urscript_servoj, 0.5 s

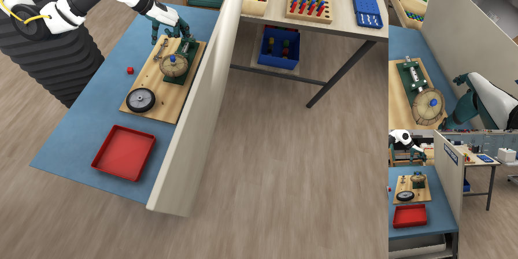R joints 26 37 88 36 -77 1, 544 -458 224, 0 0 -100, 100 -4 0, 96, tips 15 -12 123, 23 106 124, 6 106 125, -10 39 70, -22 38 63. Torso joints 430. Base. Camera 465 -1047 647, 12 44 -89, 96 -29 -2
servoj([0.4592, 0.6410, 1.5349, 0.6231, -1.3526, 0.0106])
rq_move(0)
set_thumb([0.015, -0.012, 0.123])
set_index([0.023, 0.106, 0.124])
set_middle([0.006, 0.106, 0.125])
set_ring([-0.010, 0.039, 0.070])
set_little([-0.022, 0.038, 0.063])
set_torso([0.430])
set_base([0.000, 0.000, 0.0000])

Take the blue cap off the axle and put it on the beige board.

servoj([0.4622, 0.6488, 1.5452, 0.6300, -1.3580, 0.0166])
set_middle([0.005, 0.106, 0.125])
set_ring([-0.010, 0.041, 0.066])
set_little([-0.021, 0.039, 0.060])
set_torso([0.405])
set_base([0.000, 0.000, -0.0001])
